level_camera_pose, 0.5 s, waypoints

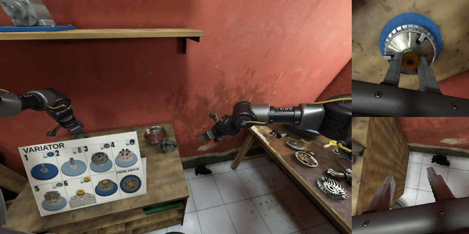R 171 519 453, -26 87 43, 86 0 51, 55. L -559 541 458, 0 100 0, -85 0 53, 26. Base. Camera 622, 0 63 78, 100 0 0
R543630363474587543586500551055 L360635365500600500415500553026 B500500500

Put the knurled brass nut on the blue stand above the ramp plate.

R543630363474587543586500552055 L360635364500600500475500597000 B500500499
